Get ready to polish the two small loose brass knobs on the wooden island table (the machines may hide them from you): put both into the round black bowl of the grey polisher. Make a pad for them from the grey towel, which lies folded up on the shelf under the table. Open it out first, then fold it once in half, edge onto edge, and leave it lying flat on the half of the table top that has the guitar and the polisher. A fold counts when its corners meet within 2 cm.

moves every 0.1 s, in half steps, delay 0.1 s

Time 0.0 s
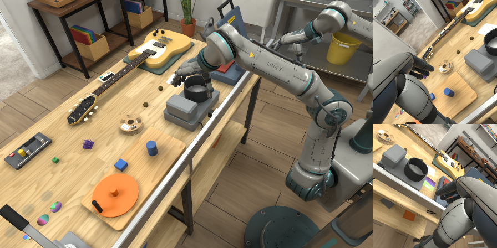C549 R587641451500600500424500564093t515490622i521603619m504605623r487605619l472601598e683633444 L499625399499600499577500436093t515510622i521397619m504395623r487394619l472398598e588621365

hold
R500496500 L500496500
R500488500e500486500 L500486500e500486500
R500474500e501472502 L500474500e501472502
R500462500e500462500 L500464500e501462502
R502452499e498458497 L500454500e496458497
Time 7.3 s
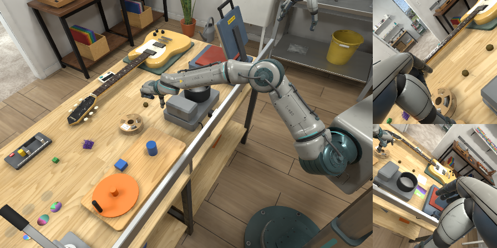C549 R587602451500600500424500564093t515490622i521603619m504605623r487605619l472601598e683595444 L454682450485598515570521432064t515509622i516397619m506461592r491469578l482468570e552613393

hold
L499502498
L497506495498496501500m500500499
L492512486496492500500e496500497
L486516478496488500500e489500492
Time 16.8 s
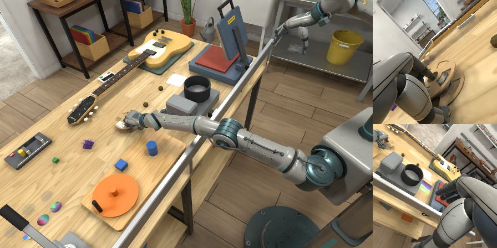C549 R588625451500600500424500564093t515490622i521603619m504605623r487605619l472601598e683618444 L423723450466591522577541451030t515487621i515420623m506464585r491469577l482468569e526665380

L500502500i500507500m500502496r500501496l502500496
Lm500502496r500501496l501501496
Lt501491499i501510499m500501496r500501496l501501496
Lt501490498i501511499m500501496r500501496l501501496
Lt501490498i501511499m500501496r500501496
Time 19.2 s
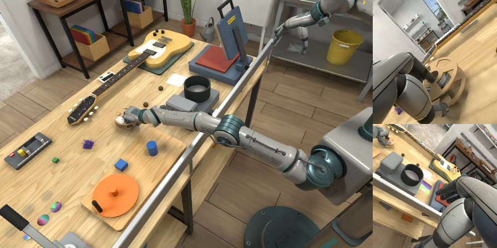C549 R587625451500600500424500564093t515490622i521603619m504605623r487605619l472601598e683618444 L423716450466591522577541451019t514482622i515429622m507467570r493471565l484469557e527660380

R500478500e500478500 L500476500e500480500
R500462500e500464500 L500462500e500464500
R502452499e498456497 L502452499e500456500
R502450499e497456495 L502448499e502454499
R500456500e496460497 L500456500e500460500
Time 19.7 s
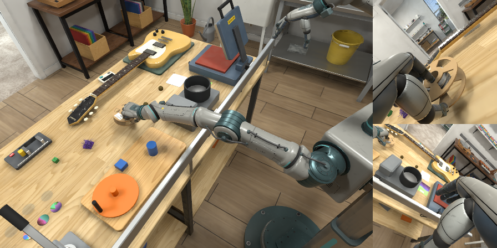C549 R587617451500600500424500564093t515490622i521603619m504605623r487605619l472601598e683611443 L423708450466591522577541451019t514482622i515429622m507467570r493471565l484469557e527653380

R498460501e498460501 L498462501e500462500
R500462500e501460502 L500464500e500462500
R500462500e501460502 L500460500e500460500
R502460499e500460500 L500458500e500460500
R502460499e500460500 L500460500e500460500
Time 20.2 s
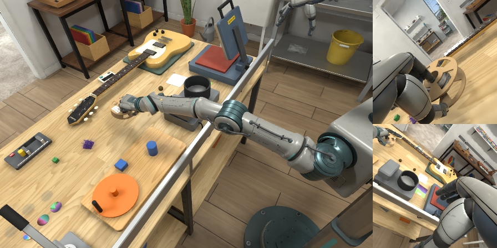C549 R587606451500600500424500564093t515490622i521603619m504605623r487605619l472601598e683600443 L423696450466591522577541451019t514482622i515429622m507467570r493471565l484469557e527642380

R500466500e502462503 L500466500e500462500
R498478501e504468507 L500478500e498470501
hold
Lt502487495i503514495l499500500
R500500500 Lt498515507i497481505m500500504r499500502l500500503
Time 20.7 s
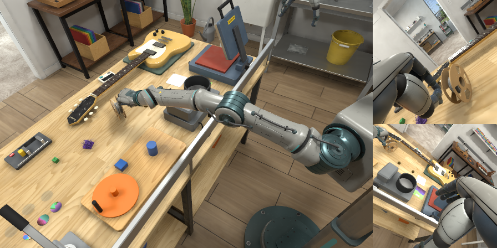C549 R587599451500600500423500564093t515490622i521603619m504605623r487605619l472601598e683591444 L423689450466591522577541451000t517458615i518449618m507467570r493471565l484469557e527633380

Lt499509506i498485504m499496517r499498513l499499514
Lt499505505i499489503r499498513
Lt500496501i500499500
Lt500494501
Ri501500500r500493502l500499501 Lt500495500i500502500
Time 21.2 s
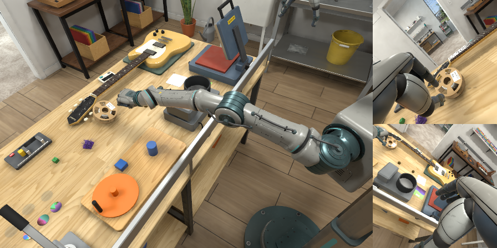C549 R587599451500600500424500564093t515490622i521603619m504605623r487605619l472601598e683592444 L423689450466591522577541451000t515465622i516435623m506464586r491469578l482468569e527634380

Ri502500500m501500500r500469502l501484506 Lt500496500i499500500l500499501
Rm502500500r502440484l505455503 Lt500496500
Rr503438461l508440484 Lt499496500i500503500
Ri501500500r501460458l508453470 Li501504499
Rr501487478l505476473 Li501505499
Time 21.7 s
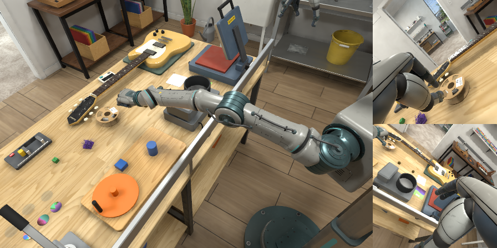C549 R587599451500600500424500564093t515490622i523603619m506605623r489546606l476557602e683591444 L423689450466591522577541451000t516460623i516437622m506463587r491469578l482468570e527634380

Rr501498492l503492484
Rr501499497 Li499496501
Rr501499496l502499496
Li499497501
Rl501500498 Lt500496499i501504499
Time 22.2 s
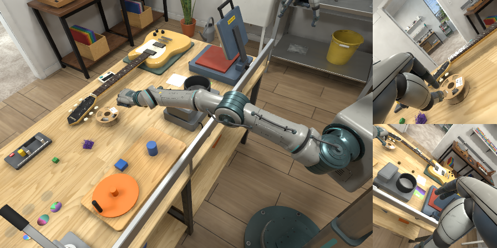C549 R587599451500600500424500564093t515490622i524603619m506605623r491532580l481533572e683591444 L423689450466591522577541451000t515460623i516438622m506463587r491469578l482468570e527634380

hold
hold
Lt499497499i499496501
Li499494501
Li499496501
